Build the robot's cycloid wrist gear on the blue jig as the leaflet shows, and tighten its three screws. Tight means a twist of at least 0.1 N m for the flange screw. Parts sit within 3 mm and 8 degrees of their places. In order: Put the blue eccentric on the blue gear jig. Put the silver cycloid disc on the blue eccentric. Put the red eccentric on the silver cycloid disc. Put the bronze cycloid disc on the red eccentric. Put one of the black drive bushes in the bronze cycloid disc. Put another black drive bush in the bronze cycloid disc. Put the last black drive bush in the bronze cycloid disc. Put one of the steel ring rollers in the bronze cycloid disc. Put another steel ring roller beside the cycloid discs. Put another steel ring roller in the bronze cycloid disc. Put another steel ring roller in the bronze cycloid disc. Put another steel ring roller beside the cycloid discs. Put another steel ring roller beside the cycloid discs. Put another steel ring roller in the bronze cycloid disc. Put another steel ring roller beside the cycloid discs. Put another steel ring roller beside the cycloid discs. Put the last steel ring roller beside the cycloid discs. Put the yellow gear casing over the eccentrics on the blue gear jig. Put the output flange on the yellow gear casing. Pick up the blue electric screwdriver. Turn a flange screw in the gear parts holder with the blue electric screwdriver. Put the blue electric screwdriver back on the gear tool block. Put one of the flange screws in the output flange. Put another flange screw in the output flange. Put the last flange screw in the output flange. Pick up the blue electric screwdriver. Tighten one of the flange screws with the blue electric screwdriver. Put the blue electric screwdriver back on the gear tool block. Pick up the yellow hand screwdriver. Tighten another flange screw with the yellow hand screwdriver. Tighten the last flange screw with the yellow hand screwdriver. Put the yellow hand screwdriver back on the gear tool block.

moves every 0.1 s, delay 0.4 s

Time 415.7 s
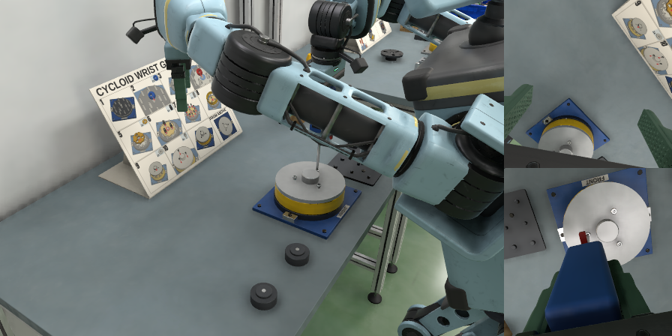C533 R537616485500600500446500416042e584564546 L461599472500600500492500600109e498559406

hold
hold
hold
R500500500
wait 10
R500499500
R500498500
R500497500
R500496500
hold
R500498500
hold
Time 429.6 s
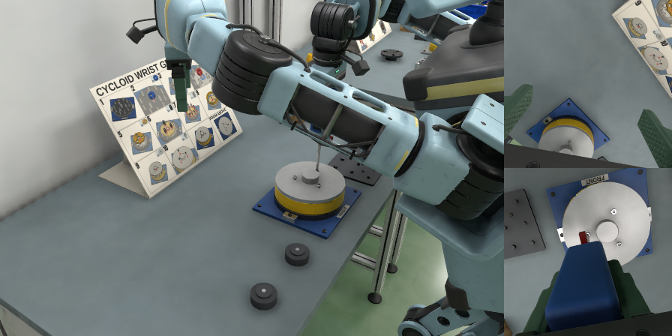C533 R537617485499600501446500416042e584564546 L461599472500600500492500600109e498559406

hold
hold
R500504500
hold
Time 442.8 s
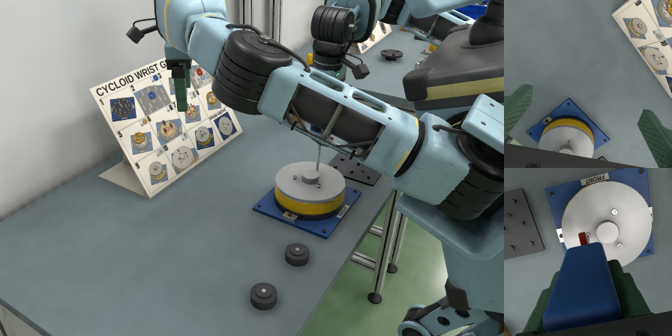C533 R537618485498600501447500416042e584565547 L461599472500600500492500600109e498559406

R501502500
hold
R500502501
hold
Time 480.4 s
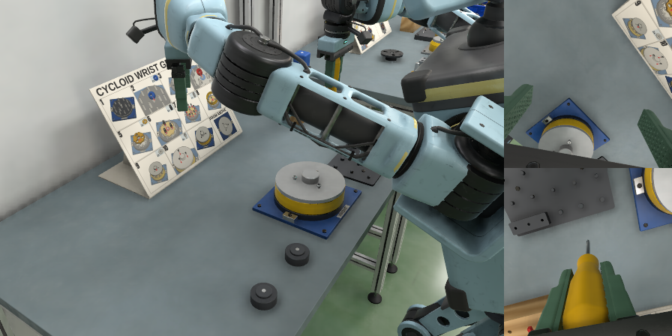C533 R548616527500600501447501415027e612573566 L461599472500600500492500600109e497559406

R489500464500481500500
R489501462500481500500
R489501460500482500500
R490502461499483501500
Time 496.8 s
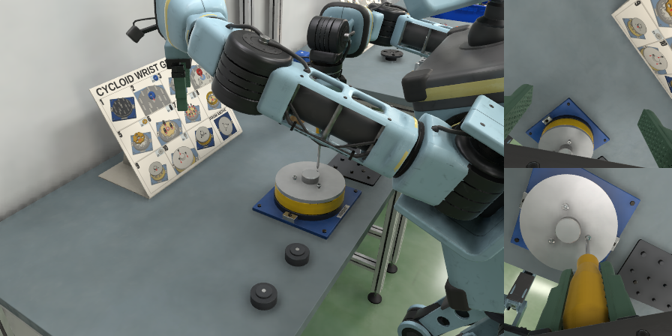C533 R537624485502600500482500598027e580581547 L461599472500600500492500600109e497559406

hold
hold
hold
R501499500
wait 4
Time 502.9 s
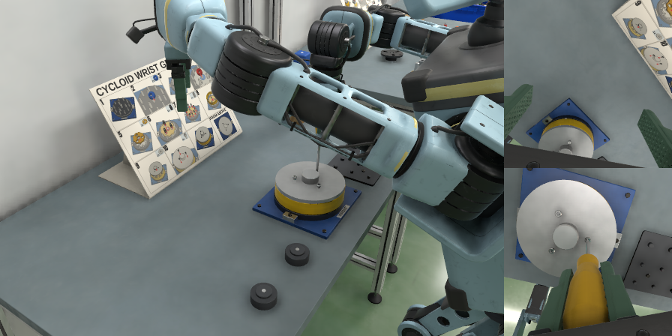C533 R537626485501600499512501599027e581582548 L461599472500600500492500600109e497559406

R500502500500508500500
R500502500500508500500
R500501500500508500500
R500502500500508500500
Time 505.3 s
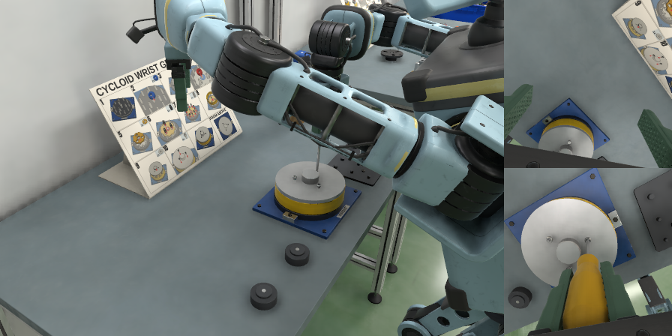C533 R537626485500600498575502566027e582581549 L461599472500600500492500600109e497559406

R499501500500508499500
R499502500500508499500
R500502500500508500500
R501502500500508501500
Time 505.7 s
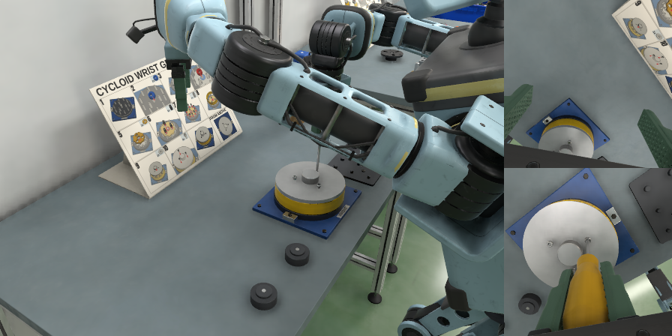C533 R538626485499600498583502556027e582581548 L461599472500600500492500600109e497559406

R500502500500508500500
R500501500500508500500
R500501500500508500500
R500502500500508500500
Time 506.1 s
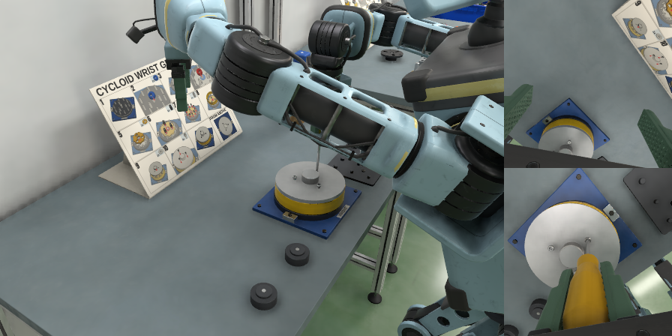C533 R537626485499600498589502546027e582581548 L461599472500600500492500600109e497559406

R500501500500508500500
R500501500500508500500
R499502500500508499500
R499502500500508499500
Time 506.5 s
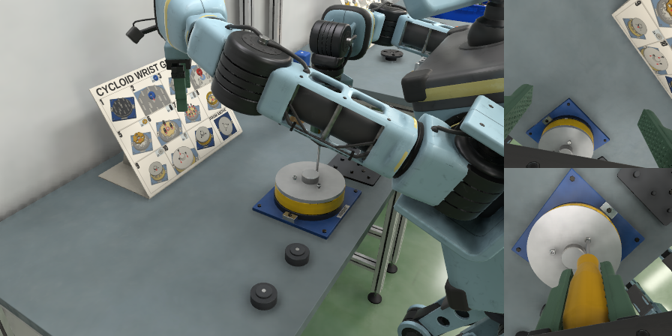C533 R537626485499600498594502535027e582581548 L461599472500600500492500600109e497559406

R500501500500508500500
R500502500500508500500
R500501501499508500500
R500501500500508500500
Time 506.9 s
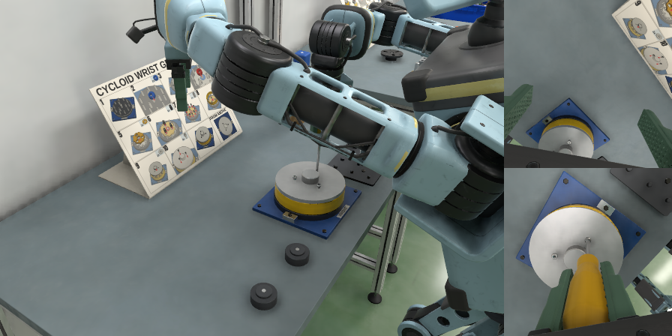C533 R537626485499600499597501523027e581580548 L461599472500600500492500600109e497559406

R500502500500508500500
R500502500500508500500
R500501500500508500500
R500501500500508500500
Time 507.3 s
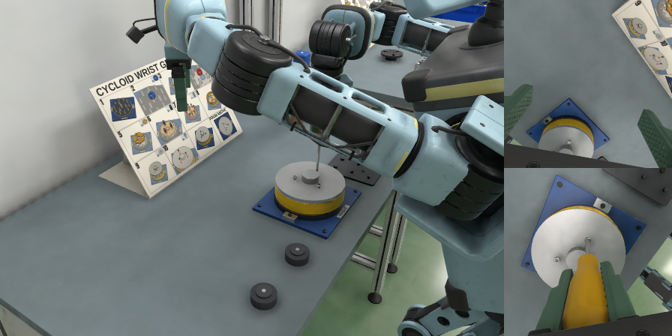C533 R537626485499600498599501511027e582580548 L461599472500600500492500600109e497559406

R500502500500508500500
R500502500500508500500
R499501500500508500500
R499501500500508500500
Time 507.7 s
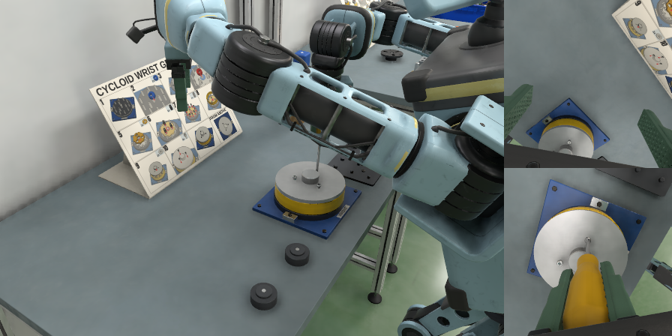C533 R537626485499600499600501499027e582580548 L461599472500600500492500600109e497559406

R499502500500509500500
R499502500500509500500
R499501500500508500500
R499501500500508500500
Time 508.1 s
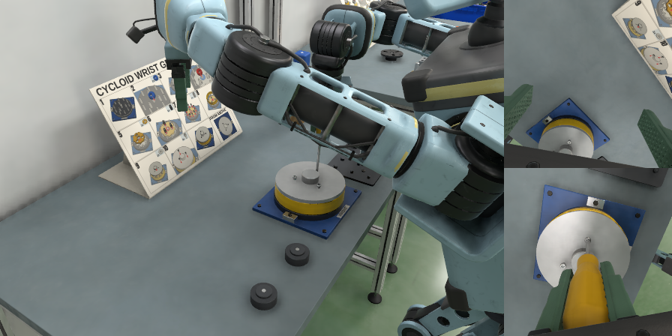C533 R537626485499600499599501487027e582580548 L461599472500600500492500600109e497559406

R501502500500508501500
R501502500500508501500
R499501501499508500500
R498501501499508499500
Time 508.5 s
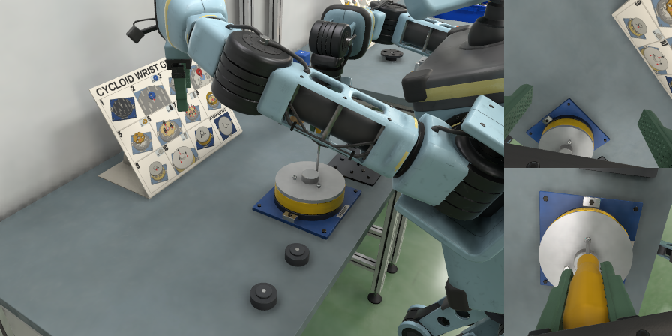C533 R537626485499600499597501474027e582580548 L461599472500600500492500600109e497559406

R500502500500508500500
R501502499501508501500
R499501500500508500500
R500501500500508500500
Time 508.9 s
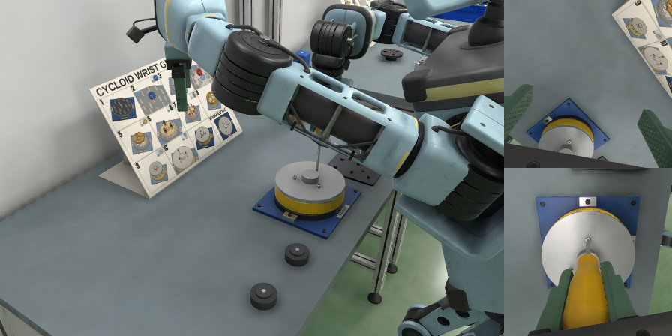C533 R537626485499600498593501463027e582580549 L461599472500600500492500600109e497559406

R500501500500508500500
R499502500500508500500
R500502500500508500500
R499501500500508500500
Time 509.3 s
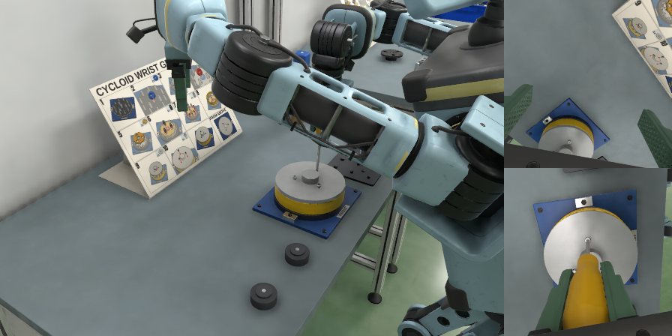C533 R537626485498600499588501452027e582579548 L461599472500600500492500600109e497559406

R499501500500508500500
R499502500500508500500
R499502500500508500500
R499502500500509500500
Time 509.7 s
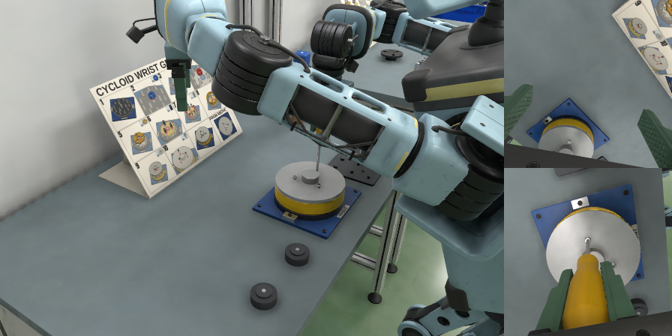C533 R537626485498600499581501442027e582579548 L461599472500600500492500600109e497559406

R501501500500508501500
R501501500500508501500
R500502501499508500500
R500502500500508500500
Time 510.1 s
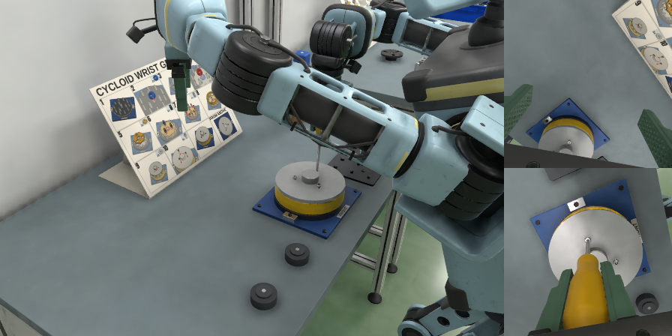C533 R537626485498600500573501432027e582579548 L461599472500600500492500600109e497559406

R500501500500508500500
R500501500500508500500
R499502500500508499500
R500502500500508500500
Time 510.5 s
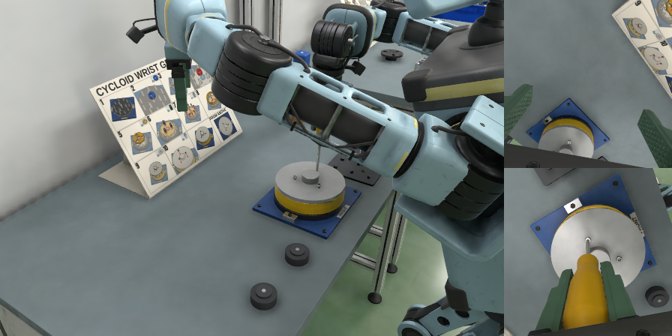C533 R537626485497600499565501424027e582578549 L461599472500600500492500600109e497559406

R500501500500508500500
R500501500500508500500
R500502500500508500500
R500502500500508500500
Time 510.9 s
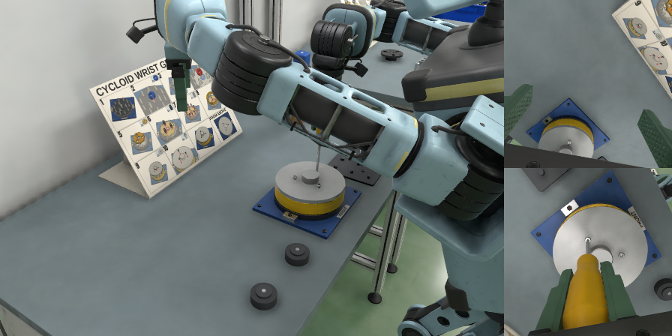C533 R537626485497600500555501416027e582578548 L461599472500600500492500600109e497559406

R500501500500508500500
R500501500500508500500
R500502500500508500500
R500502500500508500500
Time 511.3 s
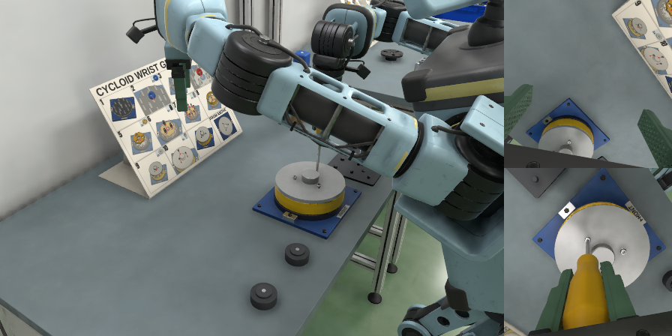C533 R537626485497600500544501410027e582578548 L461599472500600500492500600109e497559406

R500502500500508500500
R500501502499508500500
R500501502499508500500
R500502500500508500500
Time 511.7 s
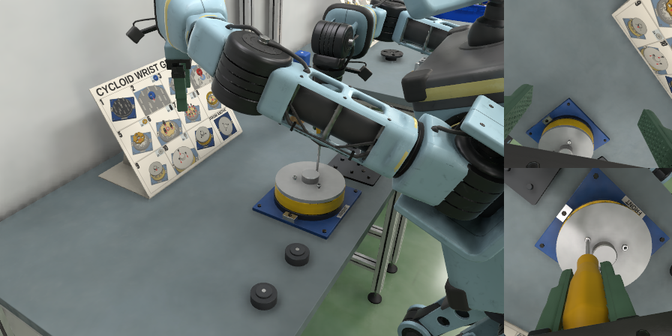C533 R537626485497600500533501406027e582578548 L461599472500600500492500600109e497559406

R500502499501508500500
R500501499501508500500
R499501501500508499500
R499502502499508499500
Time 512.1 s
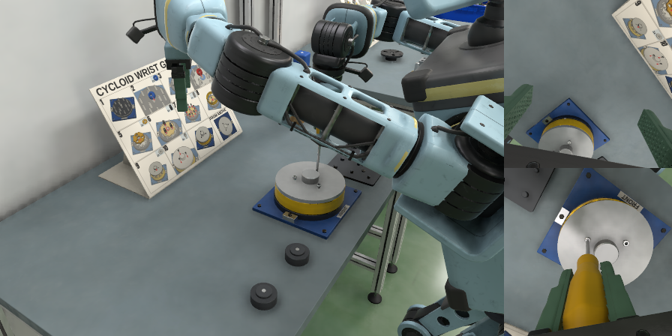C533 R537626485497600500521500402027e582578549 L461599472500600500492500600109e497559406

R500502500500508500500
R501502499501506501500
R500502501500503500500
hold
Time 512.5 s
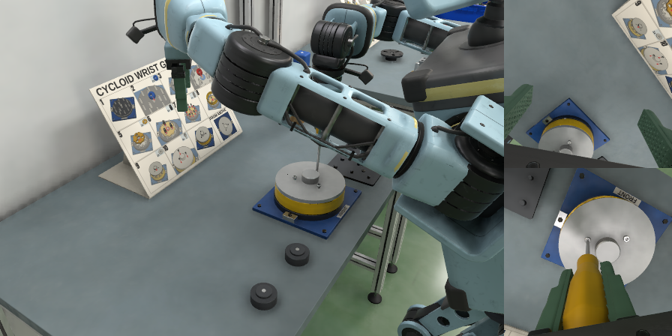C533 R537626485498600500509500400027e582577548 L461599472500600500492500600109e497559406

hold
hold
R500499500
R500498500
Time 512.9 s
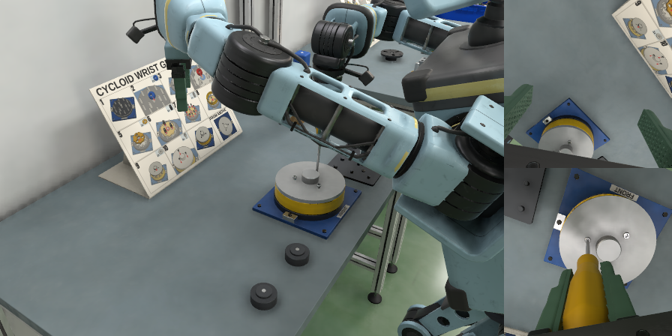C533 R537626485497600500503500400027e582577548 L461599472500600500492500600109e497559406

R500497500
R499497500500500499500
R499497500
hold
hold
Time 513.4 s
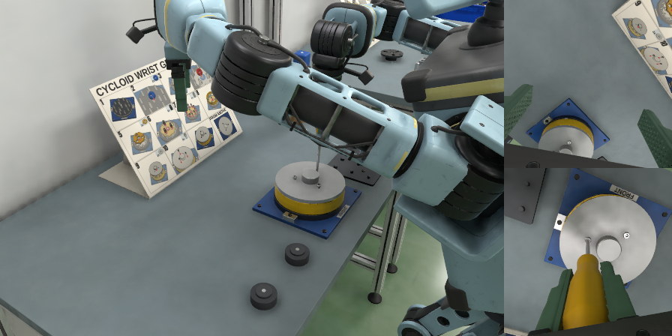C533 R537626485498600500503500400027e582577548 L461599472500600500492500600109e497559406

hold
R500500499500490500500
R500500499500473500500
R500500500500461500500
R500500500500457500500
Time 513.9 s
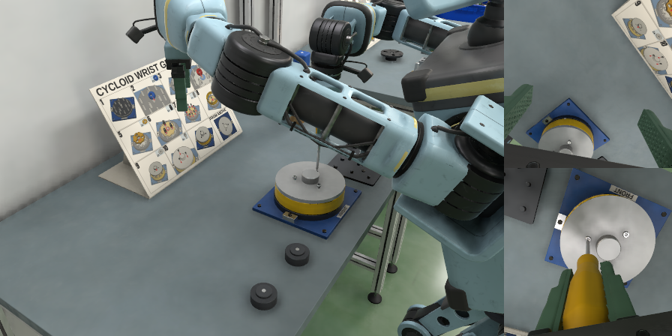C533 R537625485498600500503500400027e582576548 L461599472500600500492500600109e497559406

R500500500500457500500
R500500500500457500500
R500500500500456500500
R500500499500456500500
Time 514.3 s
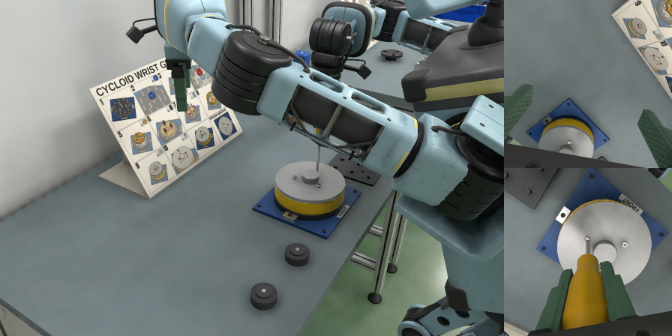C533 R537625485499600500544500410027e582579548 L461599472500600500492500600109e497559406

R500500499500457500500e499501500
R500500500500457500500
R500500501500456500500
R500499501500456500500
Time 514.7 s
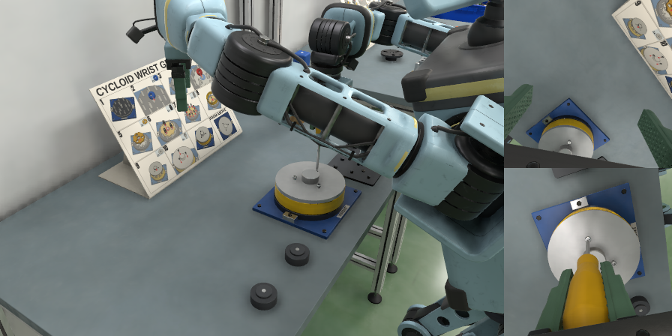C533 R537625485499600499590500456027e581581548 L461599472500600500492500600109e497559406

R501500500500457500500
R501500500500457500500
R500500500500456500500
R500500500500456500500
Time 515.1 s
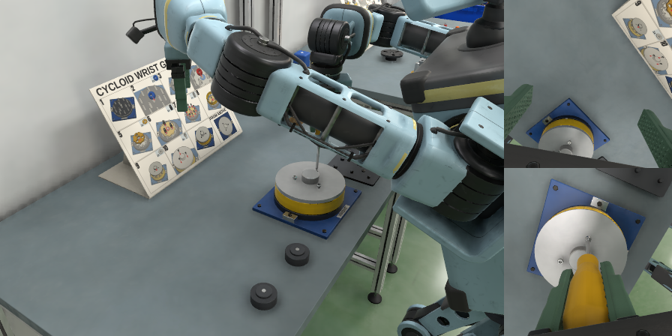C533 R537625485500600498598501520027e581582548 L461599472500600500492500600109e497559406

R500500500500467500500e499499498
R500500499501484500500
hold
hold
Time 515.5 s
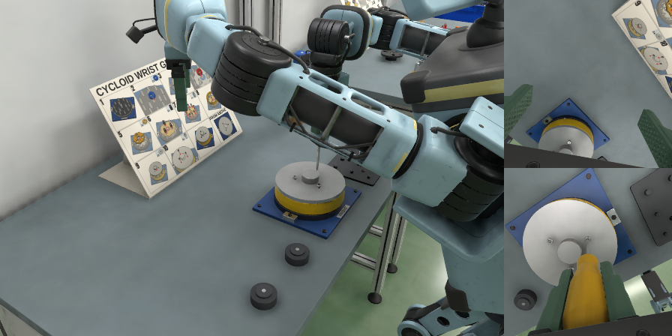C533 R537625485501600498566501575027e580584548 L461599472500600500492500600109e497559406

hold
hold
hold
hold
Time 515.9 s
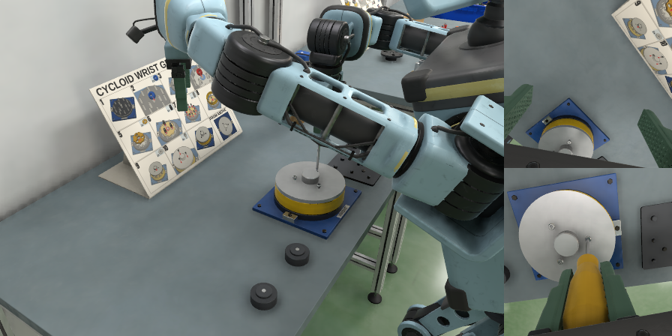C533 R537625485501600500547500588027e580584547 L461599472500600500492500600109e497559406

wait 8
R500501500
R500502500
R500502500
R500502500
R500503500
R500503500
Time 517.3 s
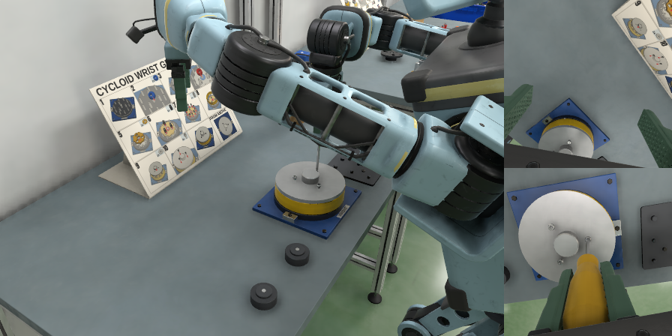C533 R537625485501600500548500588027e580584547 L461599472500600500492500600109e497559406

R500503500
hold
hold
R500502500
